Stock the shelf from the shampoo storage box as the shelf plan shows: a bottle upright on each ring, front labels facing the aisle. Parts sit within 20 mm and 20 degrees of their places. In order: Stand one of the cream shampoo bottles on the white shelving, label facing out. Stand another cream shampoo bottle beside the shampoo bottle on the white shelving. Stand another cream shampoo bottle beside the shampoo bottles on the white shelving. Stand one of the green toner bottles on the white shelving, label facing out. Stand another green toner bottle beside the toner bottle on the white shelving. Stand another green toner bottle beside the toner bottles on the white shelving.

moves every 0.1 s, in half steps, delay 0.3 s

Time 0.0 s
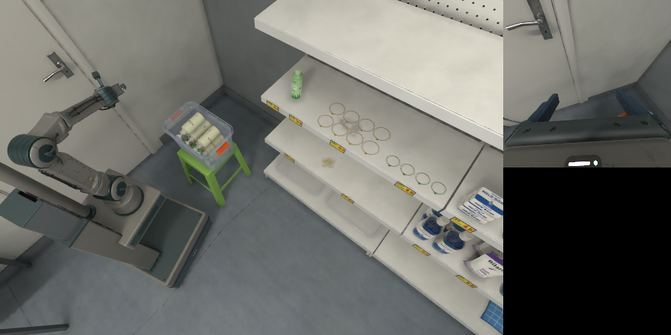C561 R310722479460559571585494552110e315658356

hold
B500500498
B500500494
B499500487
B498500479
R502500500 B498500471
B497500465
B497500459
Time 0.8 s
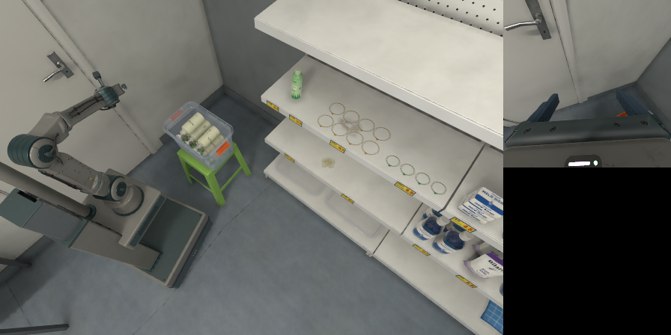C561 R313722478462559572586494550110e315658355

B496500454
B496500448
B496500443
B496500437
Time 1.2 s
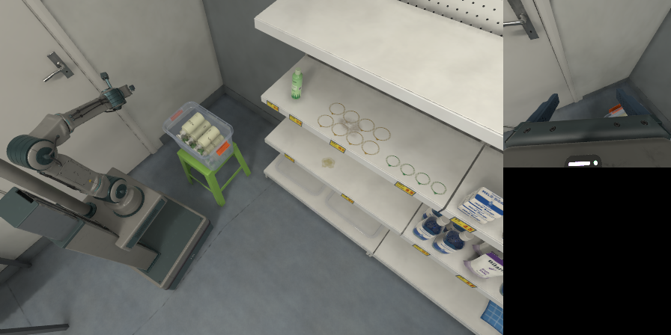C561 R324722477468559575590494543110e315658354

R502500500 B495500432
B494500428
B494500424
B494500420
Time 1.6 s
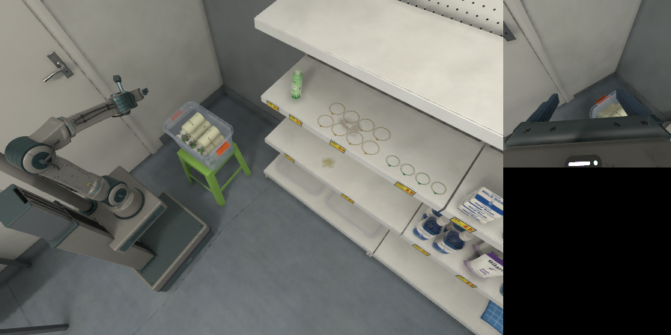C561 R342722472480559579596494528110e314658352

B494501416
B493501413
B493501411
B493501410
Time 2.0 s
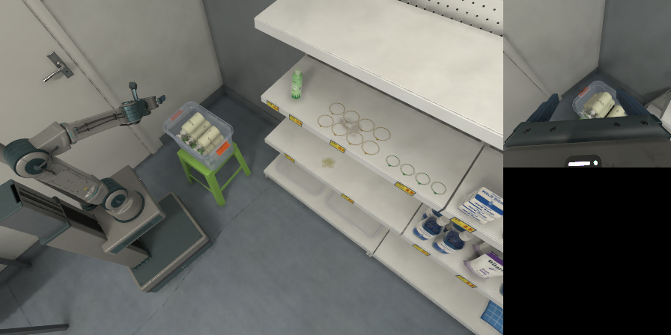C561 R365722460497559581600494507110e313658349

B493501409
B493501409
B493501409
B493501409
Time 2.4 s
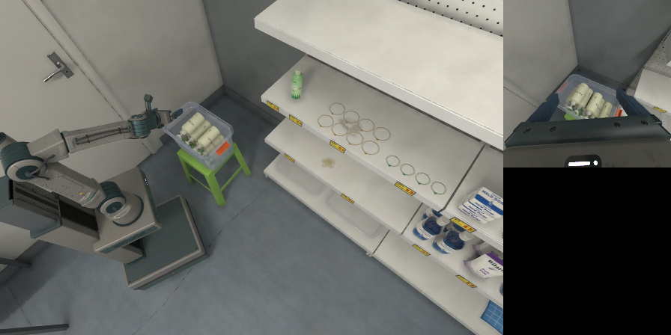C561 R389722441517559579598494483110e311658347

B493501410
B494501411
B494501414
B494501416
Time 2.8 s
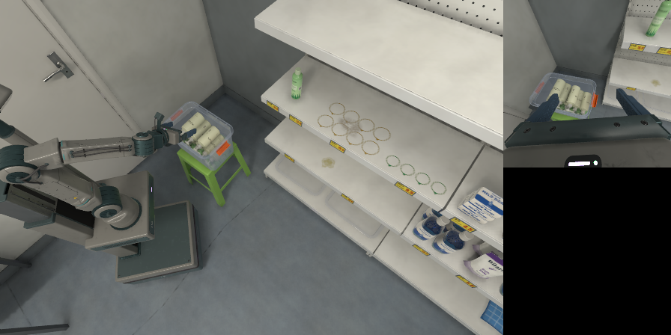C561 R407722416537559572591494458110e307658344

B494501420
B494501424
B494501428
B495501432
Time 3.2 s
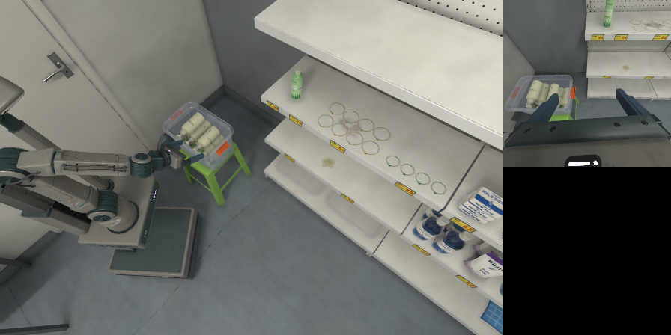C561 R418722388553559561578494437110e304658343

B496501437
B496501442
B496501448
B496500454
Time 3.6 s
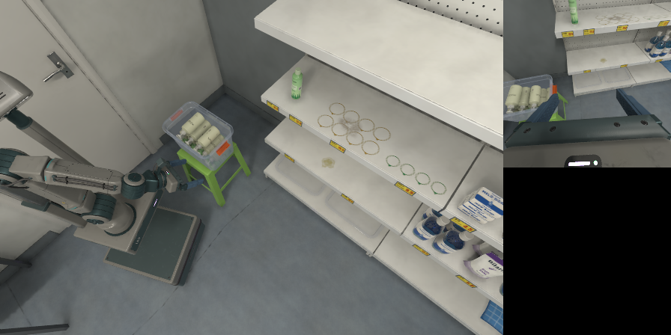C561 R422722363565558548563494422110e301658343

B497500460
R500500502 B498500465
B498500472
B499500479
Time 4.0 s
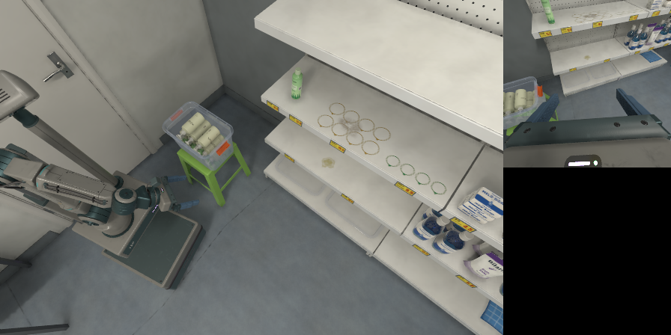C561 R421722344572558538550494414110e299658343

B499500486
R500500502 B500500492
B502500499
B508500508
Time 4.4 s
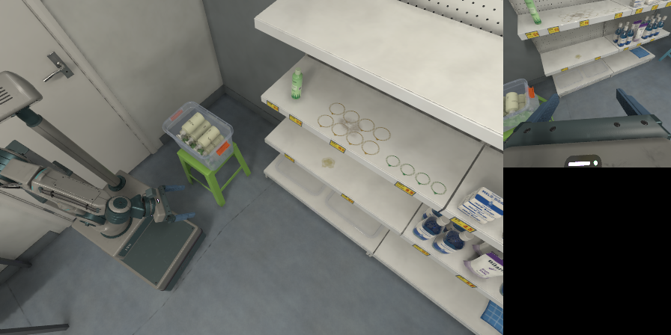C561 R420722334575558532543494410110e297658343

B515501517
B524501525
B532501531
B540501537
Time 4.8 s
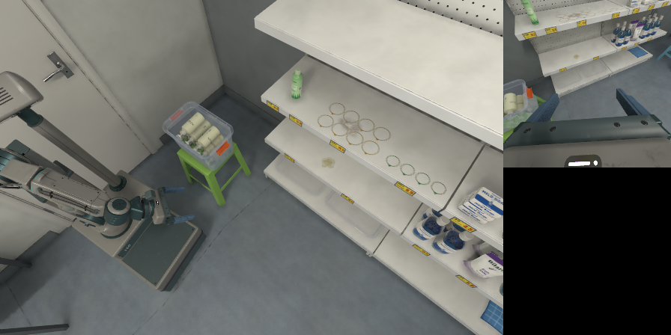C561 R420721333575558531542494410110e298658342

B547502545
R500500502 B553503553
B558503559
B563504563
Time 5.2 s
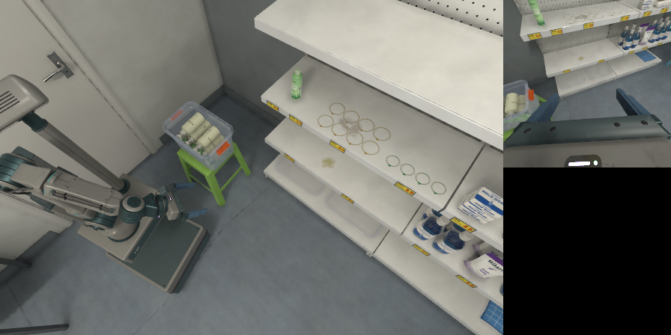C561 R432722339572558538550494414110e309658337

B567504568
B571505572
B573505574
B575506576
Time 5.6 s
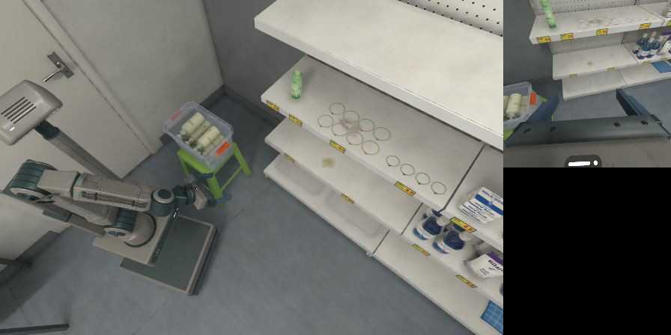C561 R452721351565558549564494423110e331658329

B576506576
R500500502 B576506576
B574505573
B572505572
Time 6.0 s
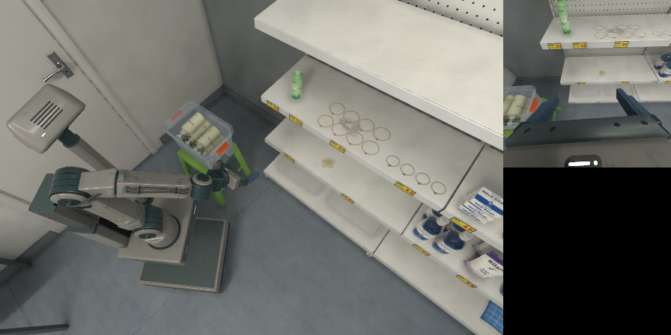C561 R475722371553558562578494438110e362658324

B569505569
B565505567
B560504561
B555504555
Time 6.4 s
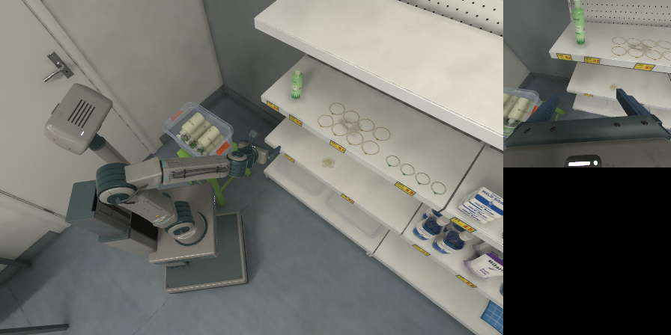C561 R494722396538559571590494456110e393658326

R500500498 B550503548
B543503541
B536502532
B528501525
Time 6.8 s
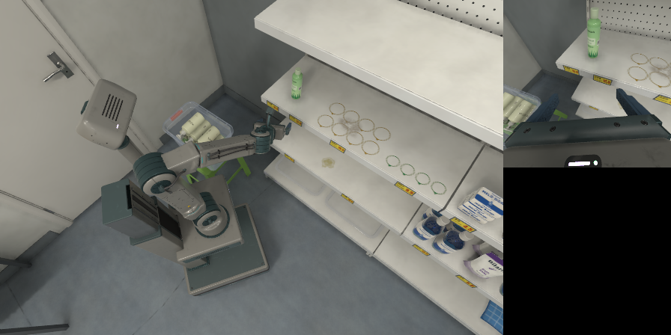C561 R505722423523559578597494476110e423658335

B520501515
R502498498 B512501508
hold
hold
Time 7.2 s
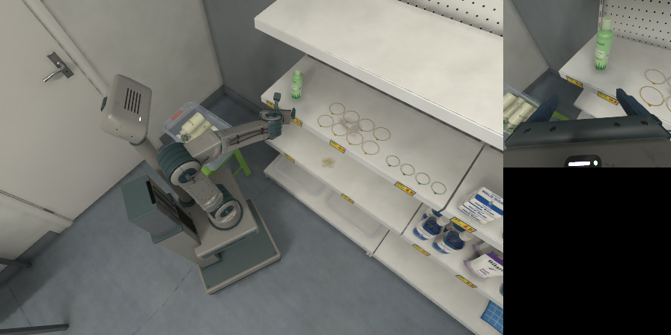C561 R508722436515559580599494485110e433658339

hold
hold
hold
R494504501498488500460 B500500500
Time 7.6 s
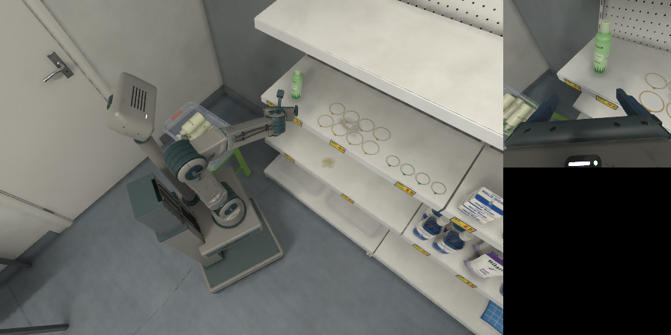C561 R511721438515559580599494486110e436658340

R488508502496474499460
R483514505496460499460
R476516504495450497461
R474518504493444497500
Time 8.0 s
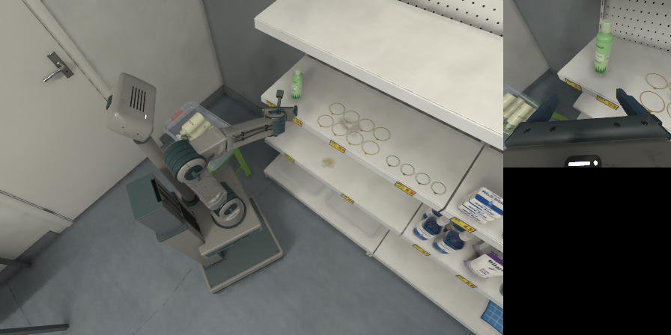C561 R510722438513559580599494489110e436658341

R472518502493442495500
R474520502493442495500
R474520500495442495500
R476520500495442495500
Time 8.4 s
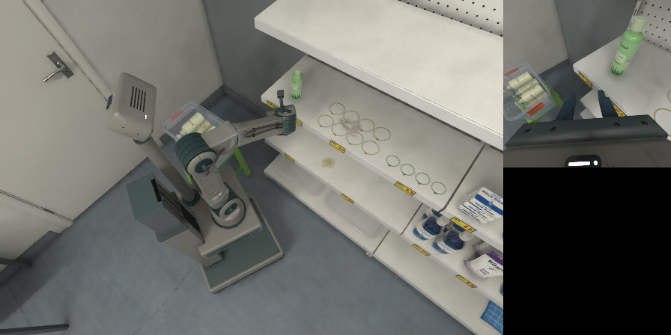C561 R506725439488562578597492521041e444657347

R474520500497442494500
R474520500497442492500
R473520498497442492500
R473518496496442490500
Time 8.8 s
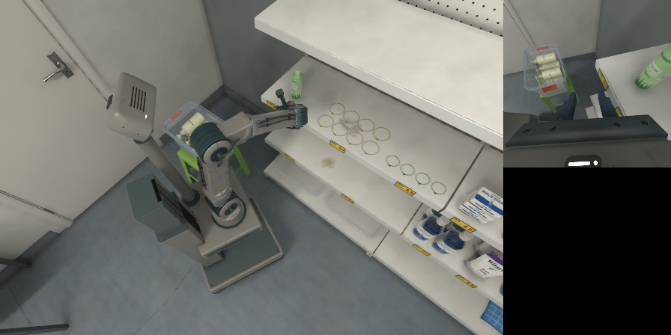C561 R500729439461566564580490559041e454658355

R473518496496442490500
R471518496498442488500
R473520498500442488500
R471520498500442488500
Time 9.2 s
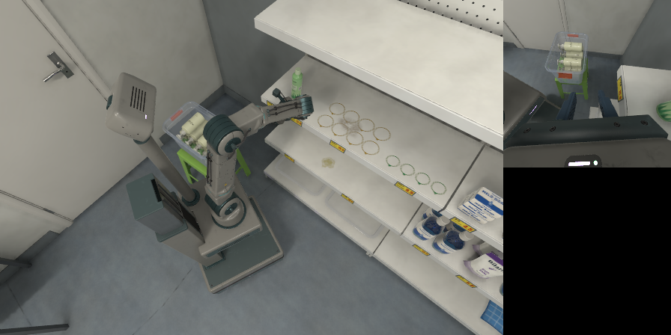C561 R495733438443570542549488586041e463661364

R471520498500442488500
R469518497502444488500
R467518499504444485500
R467518499506444485500
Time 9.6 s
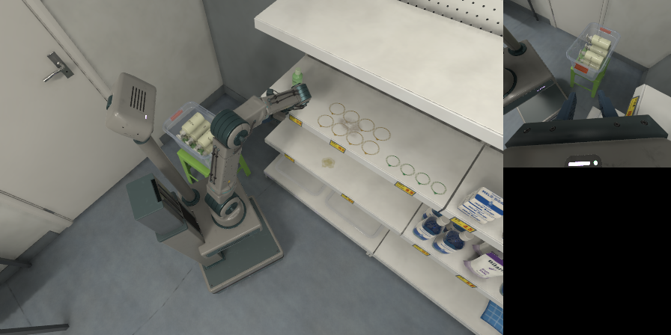C561 R489737438437576517509486599041e467663370

R466518501506444485500
R466518501508444485500
R462518502510444484500
R460518504512444484500
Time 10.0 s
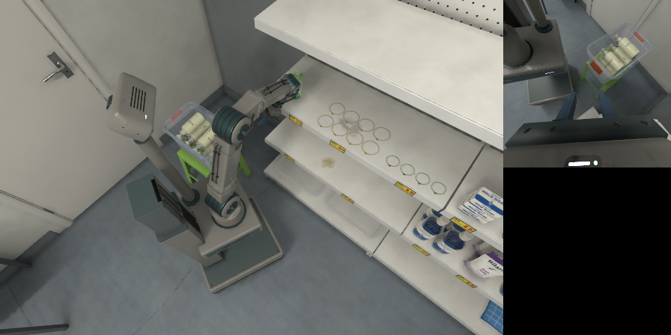C561 R483741438443582494468485594041e466664375

R458516505514444486500
R457516507516446485500
R455516507518446487500
R451516510521446489500
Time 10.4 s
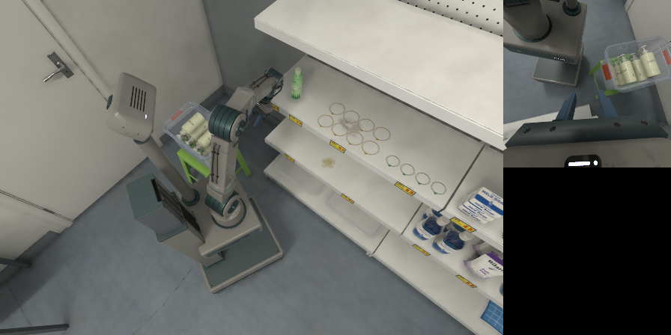C561 R474745439460589478429485569041e461663376

R451516512519446491500
R449516512519446493500
R449516512519446493500
R447518512519444495500
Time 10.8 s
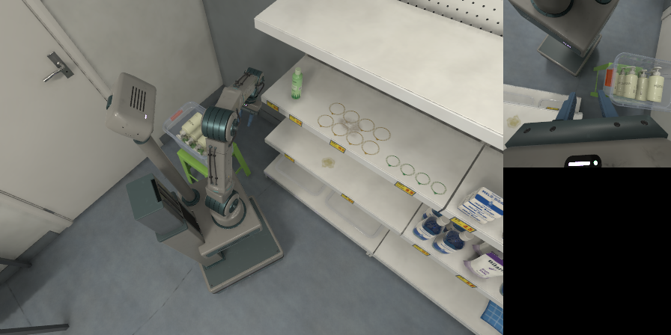C561 R466748440475594478409486540041e457662374

R446516515518444497500
R446518515516444500500
R443518513516444501500
R442520515514444502500
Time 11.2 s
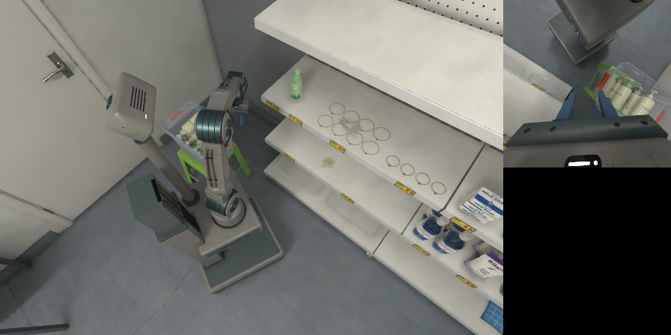C561 R454752443489598484401488495041e452661371

R442520515512444502500
R442520515512444502500
R442520515512442502500
R438520516510442500500
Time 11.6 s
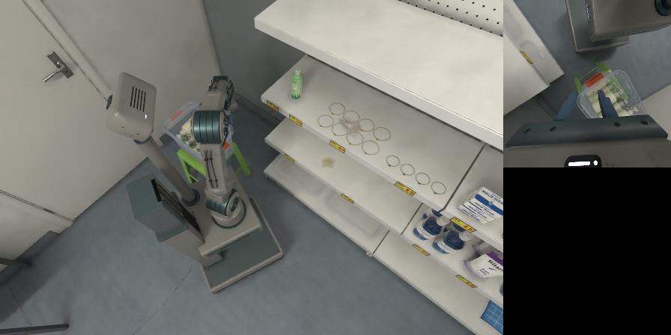C561 R444756446493599491409490460041e450661371

R438522516508442499500
R438522516506442499500
R436522516504442497500
R434522516501442496500
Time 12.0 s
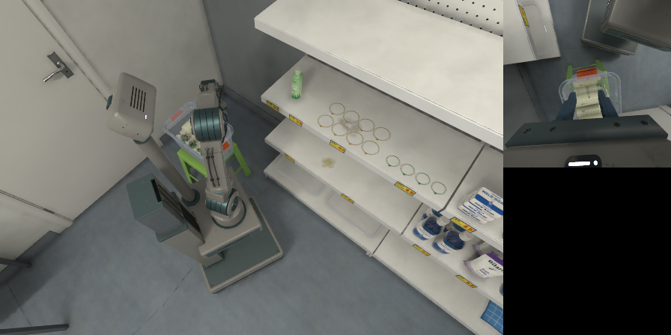C561 R431760450495600496433494426041e449662375

R434522516503442491500
R434522516502442490500
R434520516502444488500e473522547
R434520516502444488500e467522546
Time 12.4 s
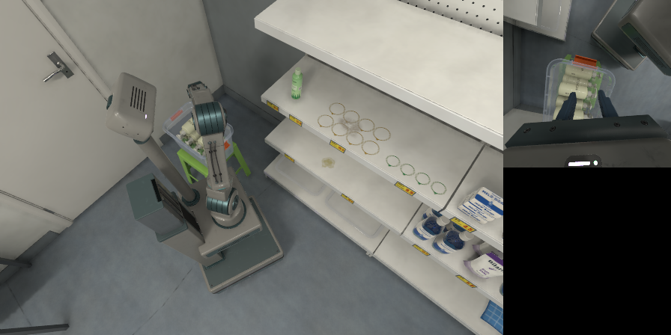C561 R418765453499600497469497405041e448664383

R434522516504444485500
R432522519505444483500
R432520521507444483500
R432520521509446482500
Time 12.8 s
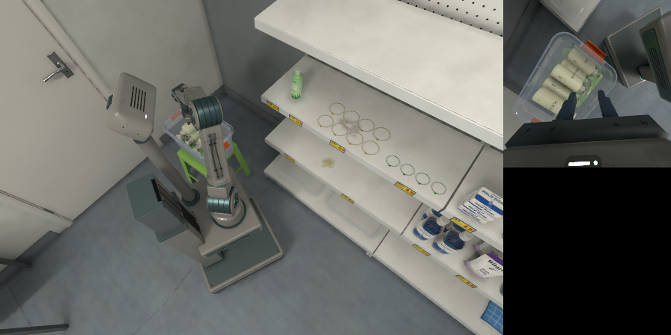C561 R404769457508600500509499400041e444669393

R432520521511446482500
R434518520514450484500
R440516519514454486500
R452512516512462488500
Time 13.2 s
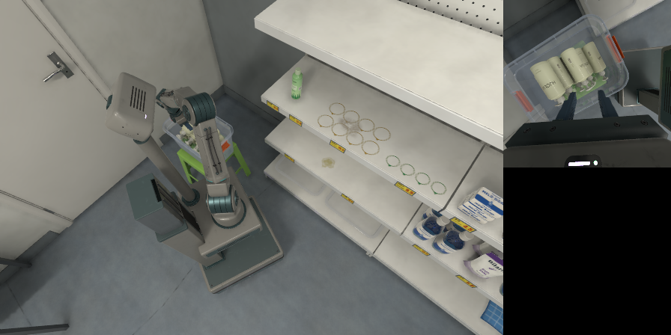C561 R391773461519598509547500412041e435674401

R465510510511472492500
R483504505508486497500
R494500501
R498500500500500500500
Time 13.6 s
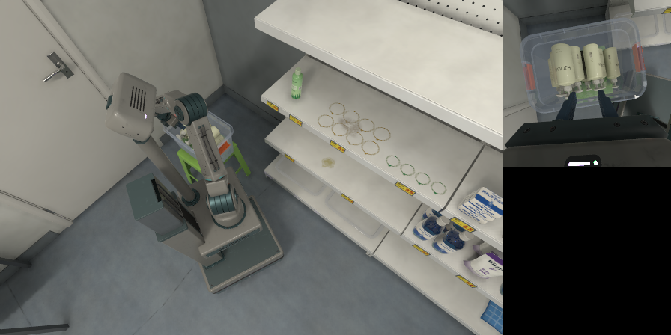C561 R378777465524594524573499431041e426679405

hold
R500504502498500500500
R495522509493500507500
R487544520484500513500
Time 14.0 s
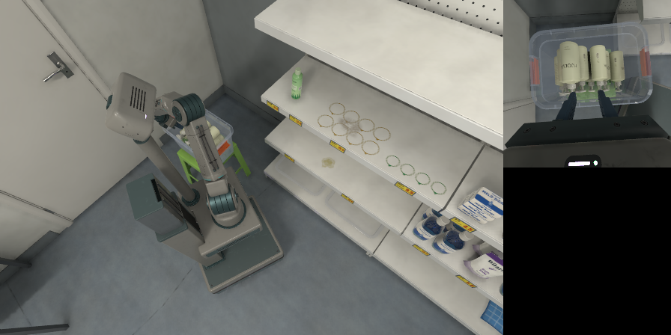C561 R376777466524593529577500436041e425679405

R479568532475500520500
R474584539469502525500
R474590541468502527500
R473584537470500527500
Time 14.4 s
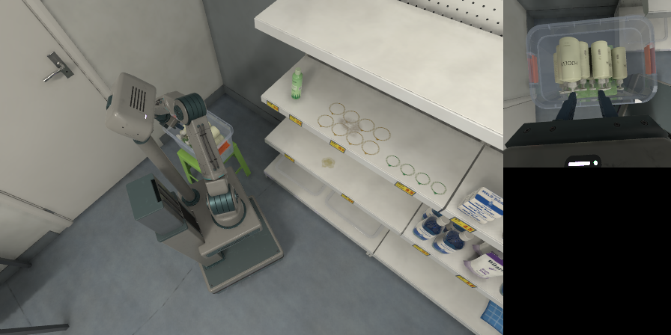C561 R374783468518596522577500436041e426686413

R478568530475500522500
R483548523482502517500
R490526512491500509500
R499510504497500505500
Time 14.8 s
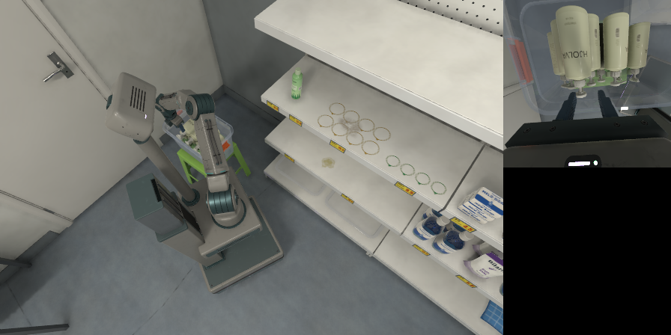C561 R369799475503600502576499436041e429700426

hold
hold
R498518498
R497536496
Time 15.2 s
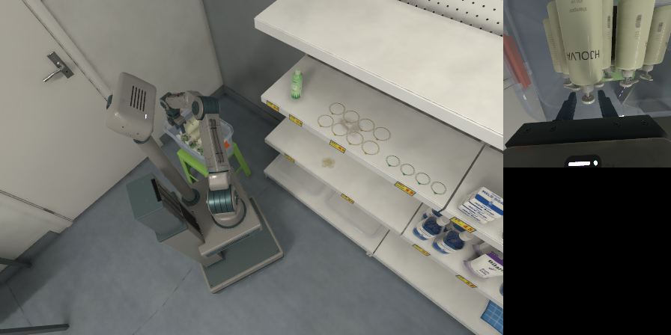C561 R367806479495600494576500435041e431709431

R497548496
R498542498
R498536498
R498532498
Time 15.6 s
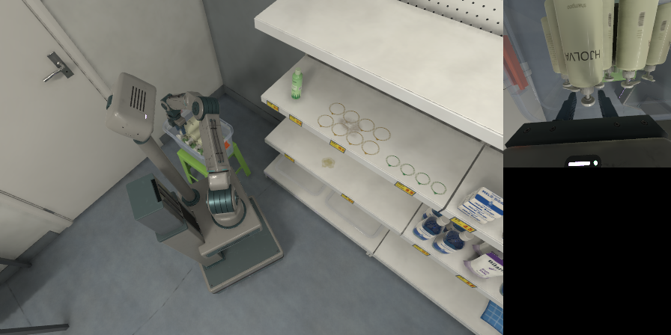C561 R367810478495600494576500435041e431711432

R497530496
R498528498
R500516498
hold
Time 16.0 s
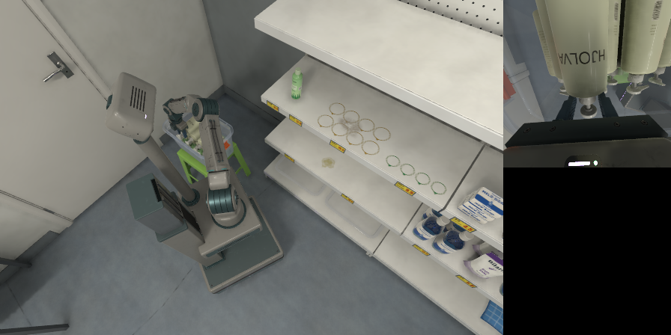C561 R367818478495600494576500435041e429715434

hold
R500500500
R500500500500500500460
hold
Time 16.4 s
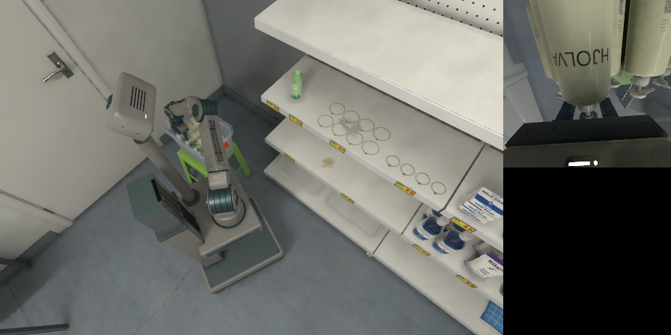C561 R366821478495600494576500435041e428717435

hold
hold
R500488500
R502466502
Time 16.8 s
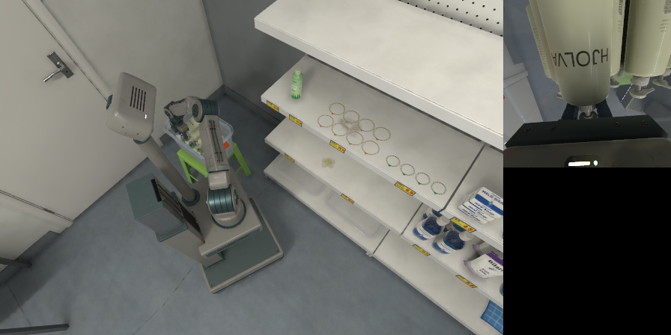C561 R367822478495600494576500435028e428717435

R504444501
R508430501
R510422498498500500500
R512408500493500505500
R514396500487502510500
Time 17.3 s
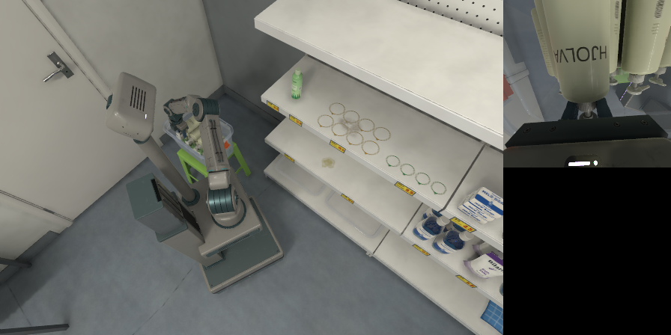C561 R367816478494600493576500435028e430714434

R514388498482502515500
R512384496476500518500
R512384496473498522500
R510396496475500522500
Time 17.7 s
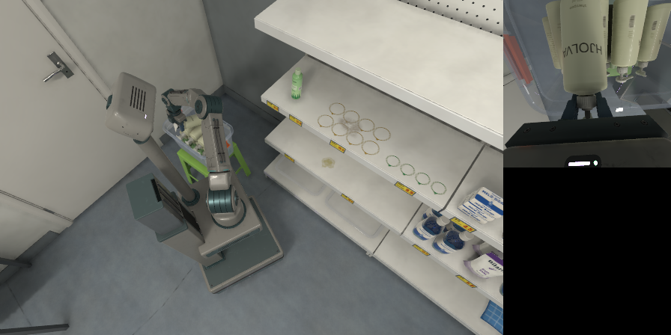C561 R369798478490599488576500435029e436706431

R508416497479500520500
R504444497486500512500
R502474500493498505500
hold
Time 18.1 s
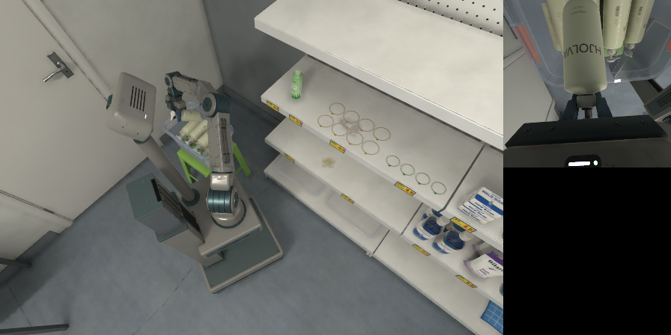C561 R371776477475592471576500435028e444704430

hold
hold
R524480496498506500500
R550464494497514505500
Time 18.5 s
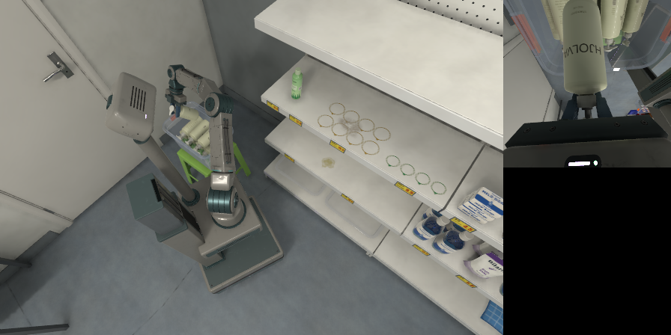C561 R372769476469588464576500436028e446705431

R581448489495522507500
R598442483493528507500
R612442476493534507500
R619444473495538507500
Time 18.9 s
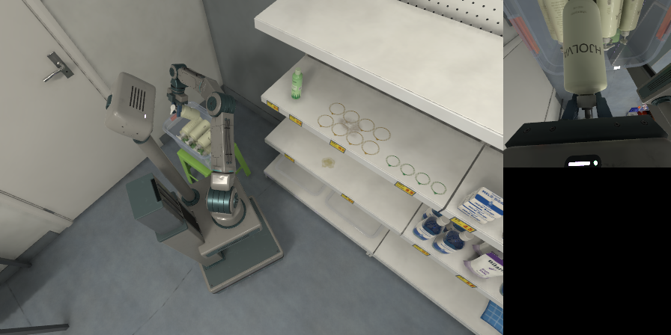C561 R376766476466587463574500432028e450703429

R623450469497540505500
R622454467498540502500
R624458466498542502500
R624458466498544502500
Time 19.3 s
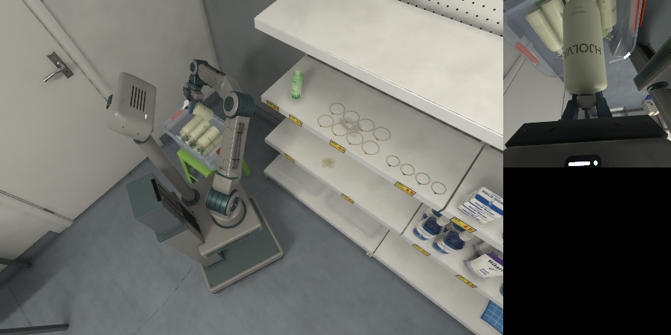C561 R397755471453583469556501417028e470691416

R624462464498544500500
R624464464500544500500
R626466464500544500500
R628466464500546500500
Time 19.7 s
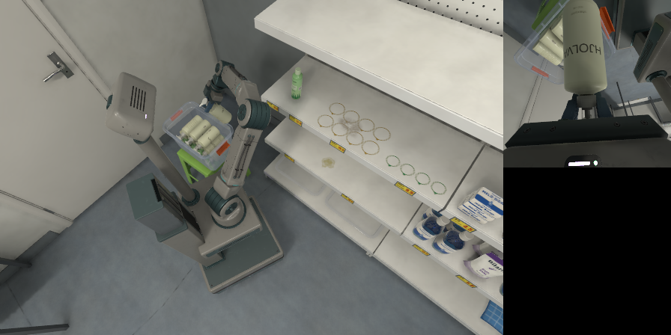C561 R422747464443580484529501404028e484679393

R626466462500546498500
R628468462500546498500
R628468464500548498500
R630468463500550498500
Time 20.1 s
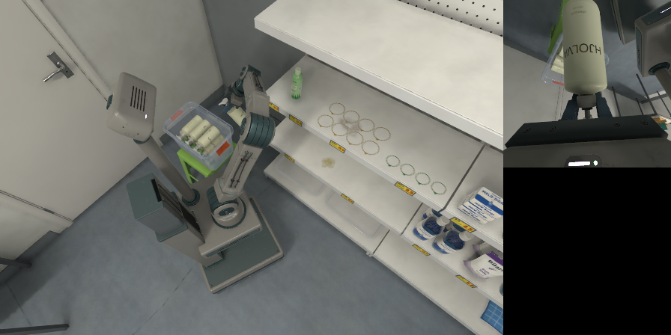C561 R451739456440580505493501400028e484668365

R630466463500552498500
R630466463498552498500
R630466463498554498500
R630466465498556498500
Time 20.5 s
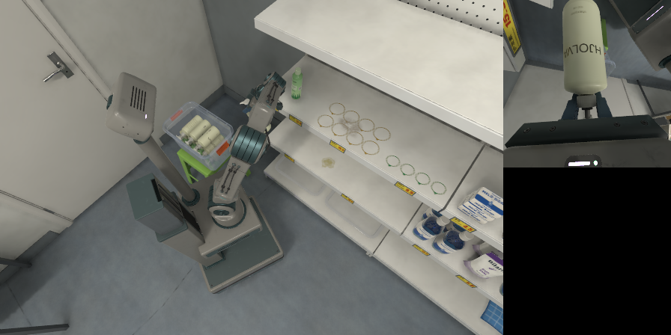C561 R474733449444580523463501407028e479664355

R628464466500558498500
R626464466500560498500
R620462467497560496500
R617464470495558497500
